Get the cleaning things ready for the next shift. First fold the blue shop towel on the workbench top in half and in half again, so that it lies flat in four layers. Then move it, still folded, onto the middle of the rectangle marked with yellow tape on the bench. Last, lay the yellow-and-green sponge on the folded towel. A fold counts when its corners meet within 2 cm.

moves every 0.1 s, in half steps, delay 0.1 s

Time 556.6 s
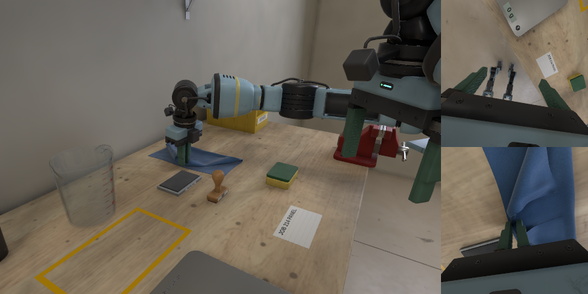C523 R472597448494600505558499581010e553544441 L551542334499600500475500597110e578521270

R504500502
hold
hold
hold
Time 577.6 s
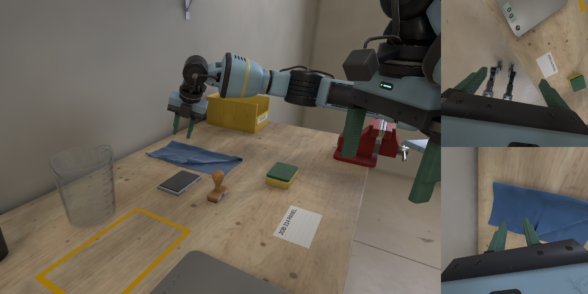C523 R470581465477596517596525488034e559538452 L551542333499600500475500597110e578521270

R534510509486532491500
R534512509488532491500
R533512510490532490500
R532512509488532491500
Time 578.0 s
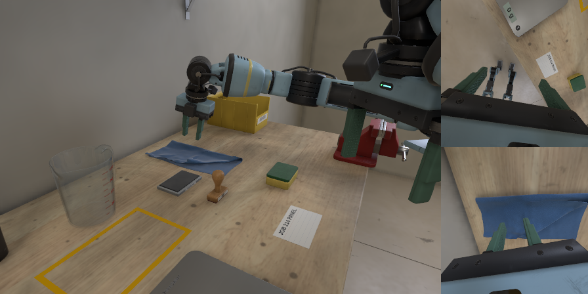C523 R478583467487599511591516463037e561539454 L551542333499600500475500597110e578521270

R532512509488532491500
R533514510489532488500
R532512509490532490500
R529512506488530491500
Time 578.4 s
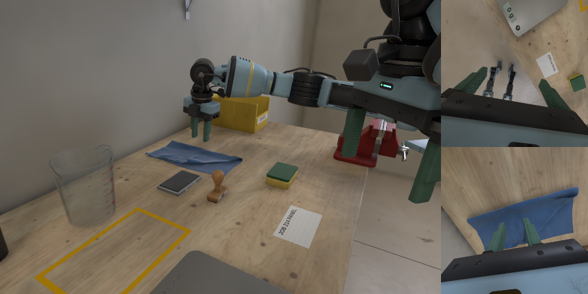C523 R485585469497600504580505441037e562540456 L551542334499600500475500597110e578521270

R523510508492522493500
R515506506495514496500
R508502501496508498500
hold
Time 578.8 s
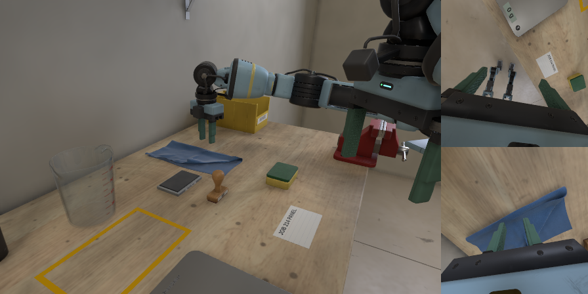C523 R490587471502600498569497427037e564541459 L551542334499600500475500597110e578521270

hold
hold
R494514495
R487530490499500498500
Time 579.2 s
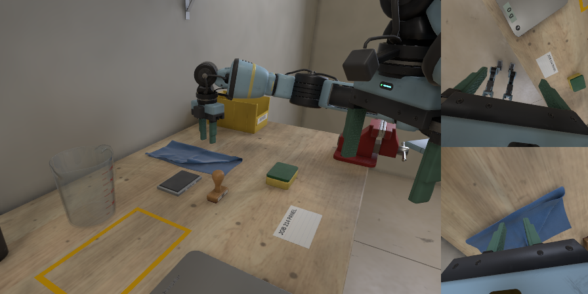C523 R490588471502600497568496426037e564541459 L551542334499600500475500597110e578521270

R487536490
R491534494499500498500
R496528498
R499522498
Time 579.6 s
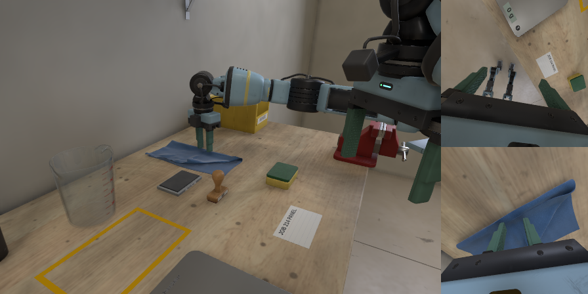C523 R488595469504600496568495427037e561543455 L551542334499600500475500597110e578521270

R500512500
hold
R500500500500500500497
hold
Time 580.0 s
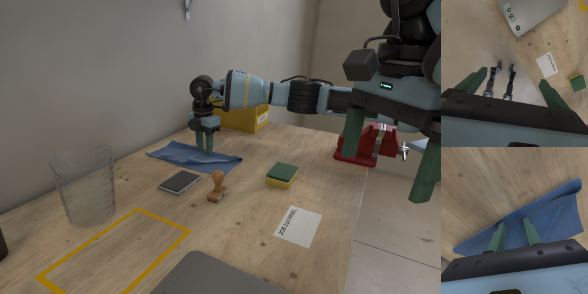C523 R488597469504600496568495427037e561545455 L551542333499600500475500597110e578521270

hold
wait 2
R502500499500500500494
R504500495500500500490
R505502494500500500492
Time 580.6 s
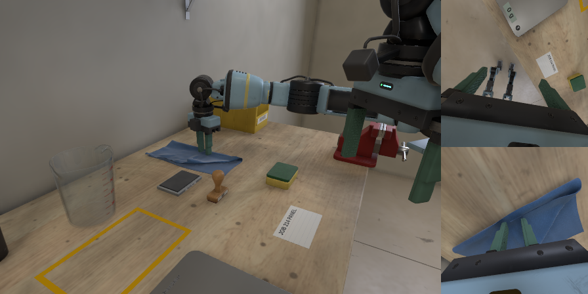C523 R488597468504600496568495427028e561545455 L551542333499600500475500597110e578521270

R506502495500500500490
R506500495
R507500492500500500494
R505500494
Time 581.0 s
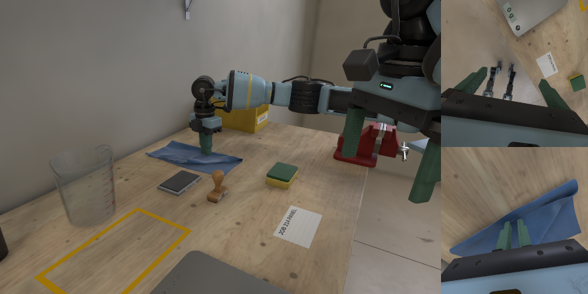C523 R489597467503600496568495427014e563545457 L551542334499600500475500597110e578521270

R506500495500500500495
R504500495
R502504496
hold
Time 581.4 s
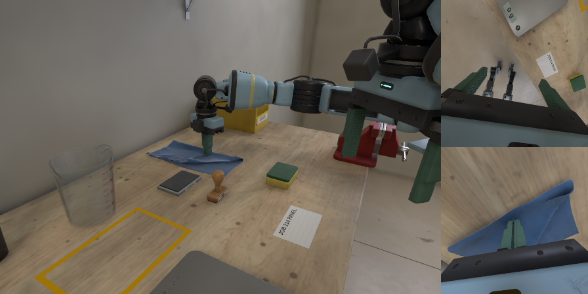C523 R490597466503600497568495427002e565545459 L551542333499600500475500597110e578521270

R502502499
hold
hold
hold
R502482496500504500500
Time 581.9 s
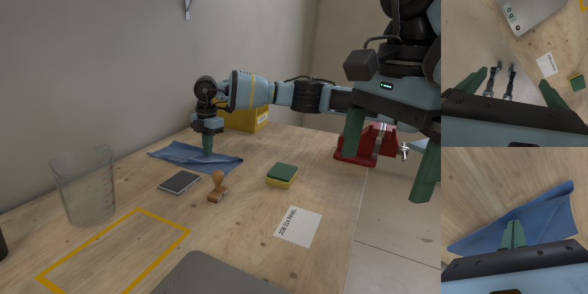C523 R490597466503600496568495427002e565545459 L551542333499600500475500597110e578521270

R502462489500508500500
R504444479500516500500
R508440471502522499500
R511446462503528500500e510478510
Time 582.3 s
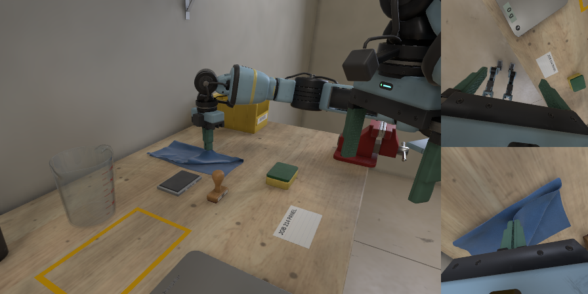C523 R491590463503600496563495422002e566543460 L551542334499600500475500597110e578521270

R512458453503532500500
R513470450503532500500
R516480451501532502500
R516492451501534502500
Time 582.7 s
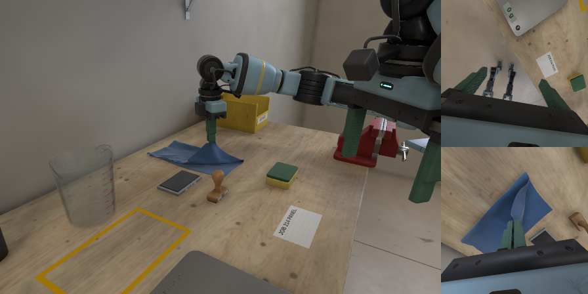C523 R494580454502600498544497410002e568539462 L551542334499600500475500597110e578521270

R515504454501534502500
R516516455502532499500
R516526458500530500500
R514534459501528502500
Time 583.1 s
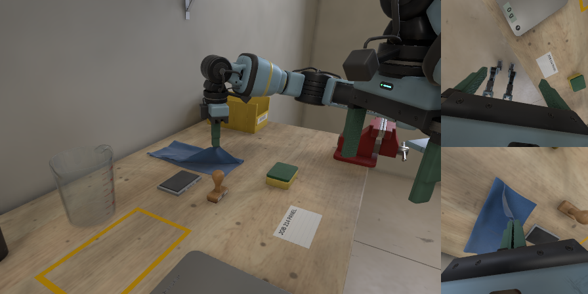C523 R497580443501600499520499402002e569541464 L551542333499600500475500597110e578521270

R514540462501526502500
R512544466500522500500
R510540473500516500500
R507536480500510500500
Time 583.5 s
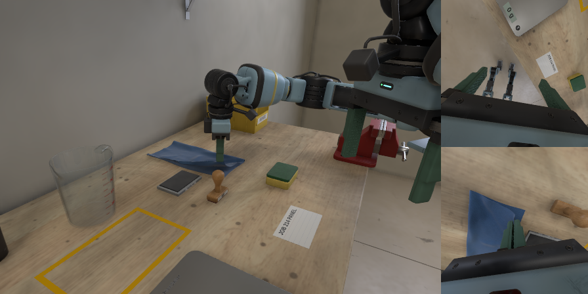C523 R500589435500600500500500400002e570544465 L551542333499600500475500597110e578521270

R506526488
R505514494
R502504499
hold
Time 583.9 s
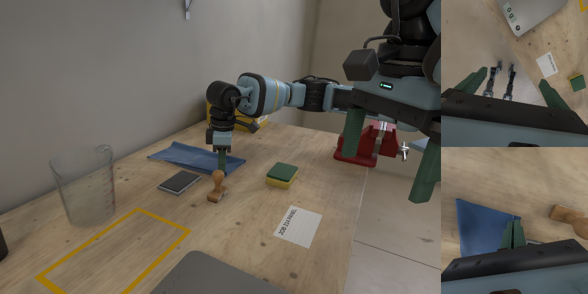C523 R502595432500600500496500400002e571545465 L551542334499600500475500597110e578521270

hold
hold
R500500500500500500510
hold
hold
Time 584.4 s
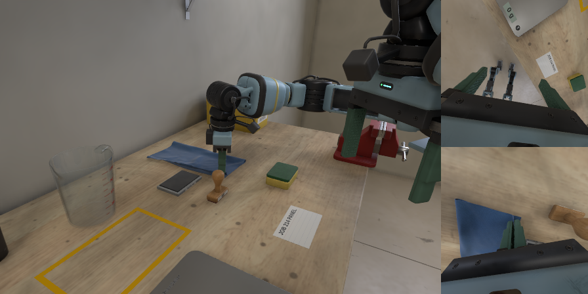C523 R502595432500600500496500400009e571545465 L551542334499600500475500597110e578521270

hold
R499500498500500500511
hold
R500500497
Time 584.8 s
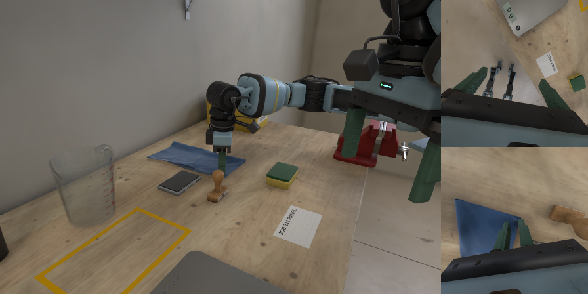C523 R502595432500600500496500400019e571546465 L551542334499600500475500597110e578521270

R499500496
R497498492
R495492484
R493482478
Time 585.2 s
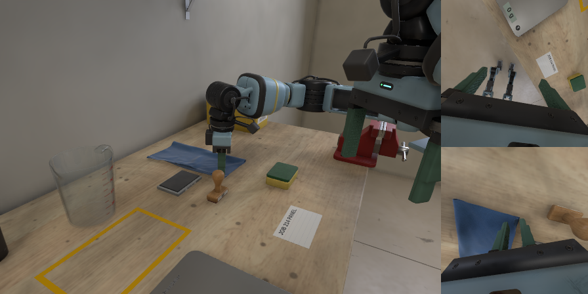C523 R501595431500600500496500400023e570546464 L551542334499600500475500597110e578521270

R492462486500502500500e491482492
R492446506500504500506
R483454540500510500500
R473470570500516500510
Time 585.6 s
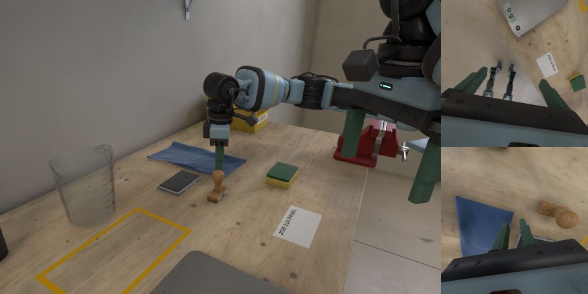C523 R500587428500600500495500400023e568542462 L551542333499600500475500597110e578521270

R468480587500518500500
R466484588501520502512
R463490588502520503500
R462496589502522506500
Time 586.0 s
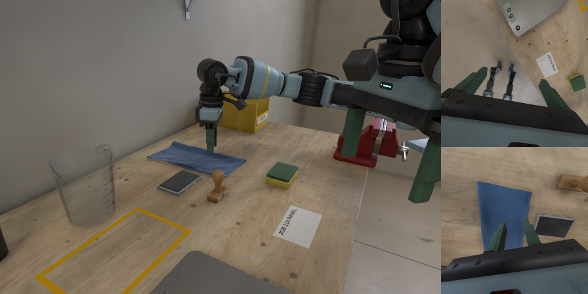C523 R493582446500600500481500402035e567541462 L551542334499600500475500597110e578521270

R459508588504522512500
R456518585506522515500
R457522582508522517500
R458524574509520518500
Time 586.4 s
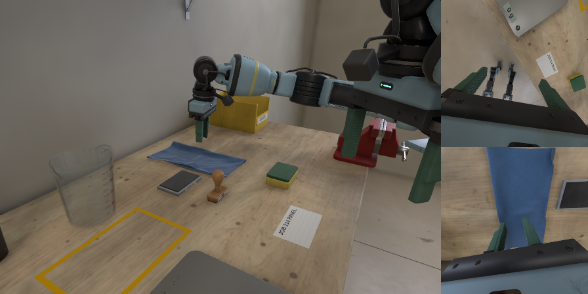C523 R484583465493600502465500406035e564540458 L551542334499600500475500597110e578521270

R468520557508516514500
R478512537506510511500
R487506520503506508500
hold
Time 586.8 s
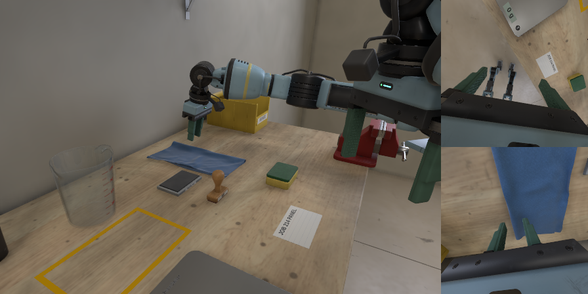C523 R478587477484598508454500411035e561540454 L551542334499600500475500597110e578521270

R498500501
hold
hold
R484502485504496505500
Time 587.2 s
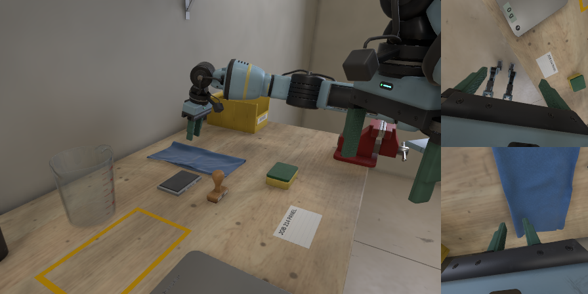C523 R477587478483598508453499412035e561541454 L551542334499600500475500597110e578521270

R466502471506492511500
R452504459508488517500
R444504452510486520500
R438504447511486522500
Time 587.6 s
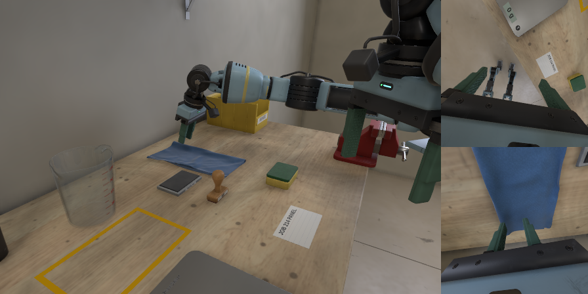C523 R469588471473596512459500409035e560542453 L551542333499600500475500597110e578521270

R436502445510486523500
R436504445510486523500
R436506448508486524500
R439512456506488525500
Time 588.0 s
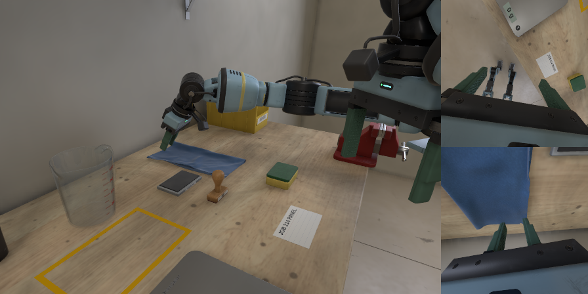C523 R455589459456589515469501405035e557544448 L551542333499600500475500597110e578521270

R444520465504492525500
R455526476500496520500
R468526487499498516500
R484526495
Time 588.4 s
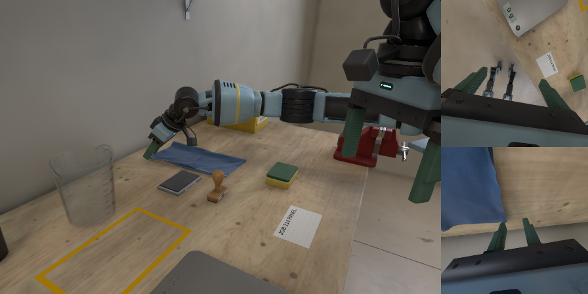C523 R444593453442580514474498403035e553548442 L551542333499600500475500597110e578521270

R494524499
R498516501
hold
hold
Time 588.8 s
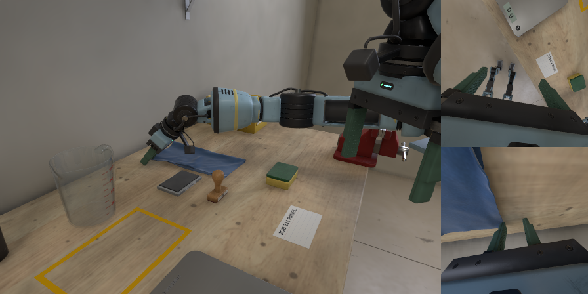C523 R443597452440579514474497403035e552550440 L551542333499600500475500597110e578521270

hold
R500504503500500500500
R499504508
R497504512
R495504514
R497504512
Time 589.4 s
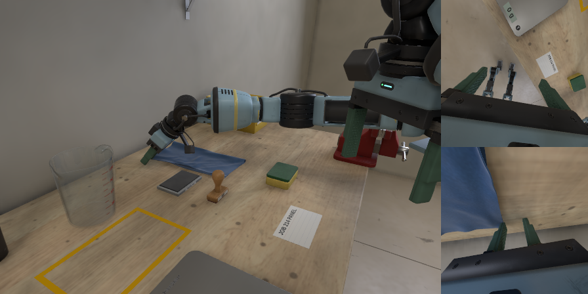C523 R442597454440579514474498403035e552550439 L551542333499600500475500597110e578521270

R499504508
hold
hold
R503484500
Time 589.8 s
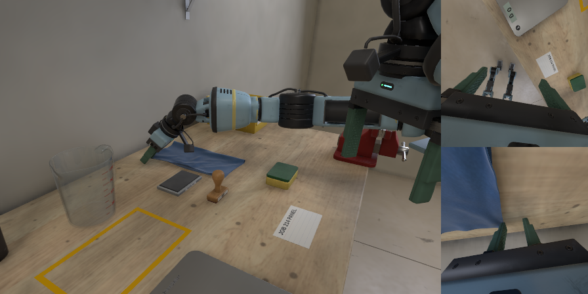C523 R442597455440579514474498403035e551550437 L551542333499600500475500597110e578521270

R509462498500498497504
R525452496504492492500
R542456493506484485503
R554468495508476481500
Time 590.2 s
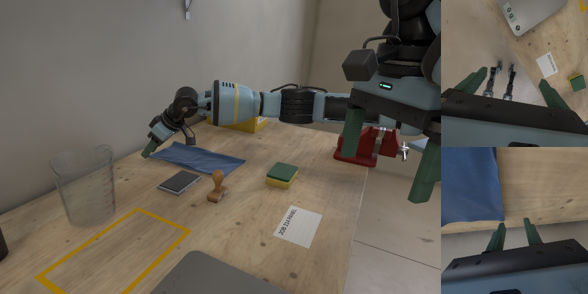C523 R444591454442580514477500403039e553547442 L551542334499600500475500597110e578521270

R555480494509474478500e530478543
R554484495509474478500
R554482495509474478505
R556484495509472478500
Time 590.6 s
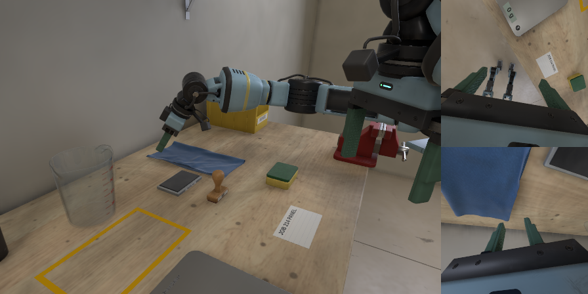C523 R456585453451587510496509400041e559543452 L551542334499600500475500597110e578521270

R558486494508472477500
R558488494509472478500
R555490494509472478503
R556494491507470480500
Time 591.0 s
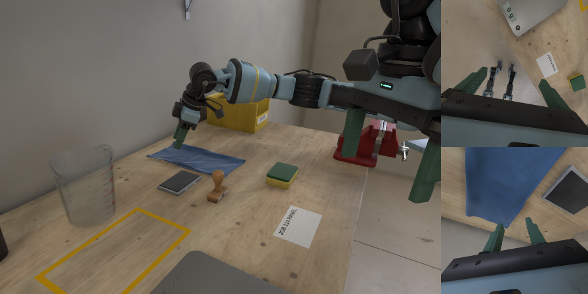C523 R468582452464593507518515403046e564541458 L551542334499600500475500597110e578521270

R556496491507470482500
R557498492505470484500
R556502491504468485500
R553504488504468485500
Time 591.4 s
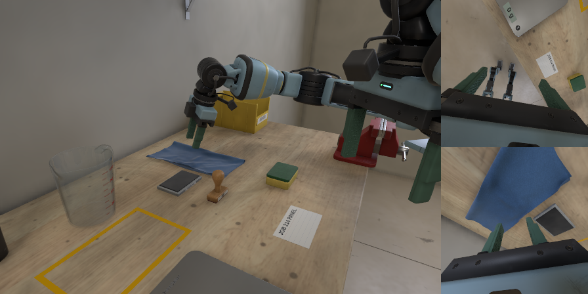C523 R480581450475597506542516410049e569540463 L551542334499600500475500597110e578521270

R553506488504468485500
R553508488502468486500
R553510488500468487500
R554510489502466486500
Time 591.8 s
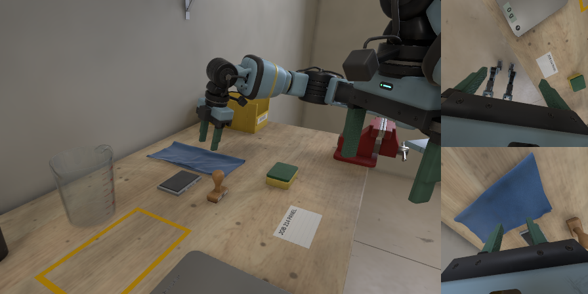C523 R492582447484599503564513424049e574540468 L551542333499600500475500597110e578521270

R554510489502466486500
R552510489500468487500
R547510490502472489500
R537508492501478492500
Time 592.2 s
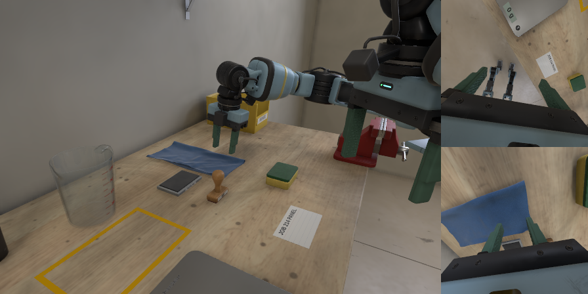C523 R504584445492600502582507443049e579541472 L551542333499600500475500597110e578521270

R525504494500486493500
R512502496499494496500
hold
R500500500500500500500
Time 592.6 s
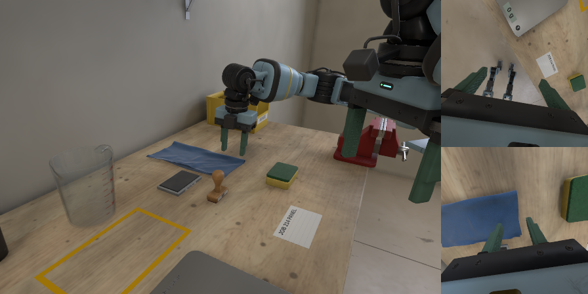C523 R510585444497600501588503453049e581541473 L551542333499600500475500597110e578521270

hold
R500504500
R499522498500502500500
R499542496500504500500
R498552494500506500500
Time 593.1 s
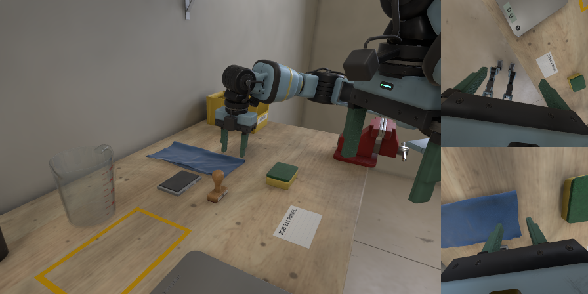C523 R510587443497600501588503453049e581542473 L551542333499600500475500597110e578521270

R496552495
R498544497500502500500
R502532499
R502518499
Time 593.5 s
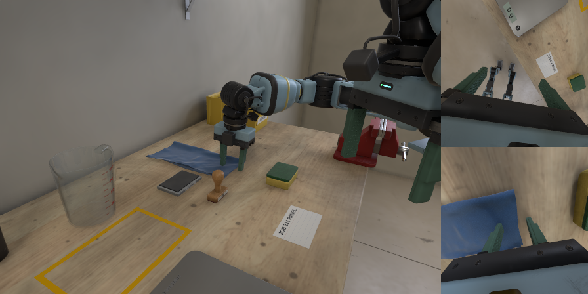C523 R509598442497600502586503450049e581544473 L551542334499600500475500597110e578521270

hold
R500512500
hold
R500510500501500502491
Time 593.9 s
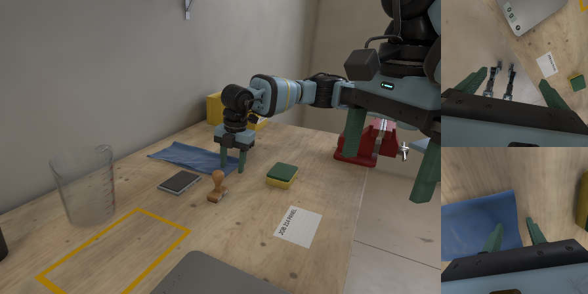C523 R509598442497600501586503450049e581544473 L551542333499600500475500597110e578521270

R497508502
R492506506502500499482e495496496
R486506508e491494494
R488506507500500500490
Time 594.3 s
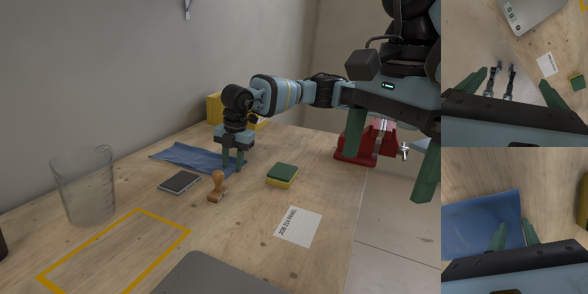C523 R509598443497600502586503450030e581544473 L551542333499600500475500597110e578521270

R490506507
R492506506500500500490
R490506507
R490506507502500499494
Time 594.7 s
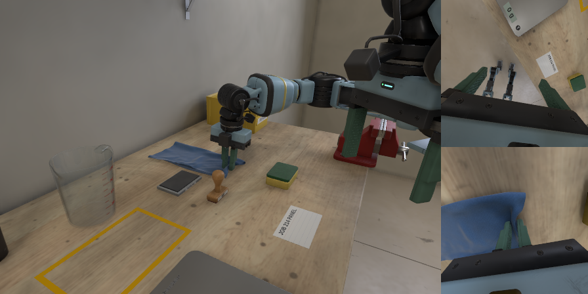C523 R506598444496600502586504450012e580543472 L551542333499600500475500597110e578521270

R490506507502500499494
R492508506
hold
hold
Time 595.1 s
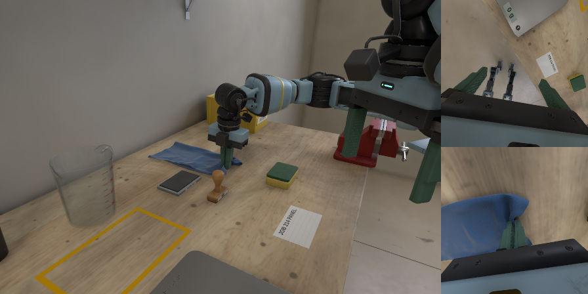C523 R505598445497600502586504450005e578544471 L551542333499600500475500597110e578521270

R498506501499500498490
hold
R500508503500500500500
hold
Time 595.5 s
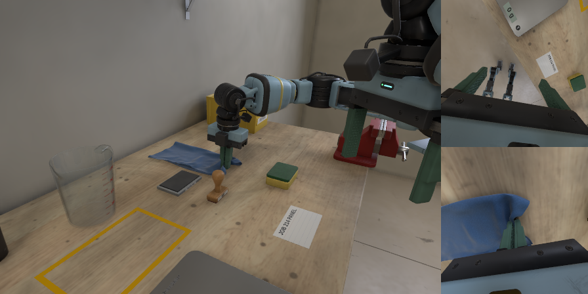C523 R504598445497600501586503450004e578544471 L551542333499600500475500597110e578521270

hold
R494484505500500497500
R487458510499500496500
R478434511
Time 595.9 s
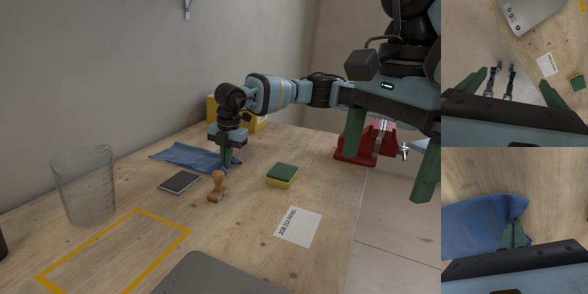C523 R504597446497600502586503450004e578543471 L551542333499600500475500597110e578521270

R472424516
R460424523502500503500
R449432528503500508500
R438444537508500514500
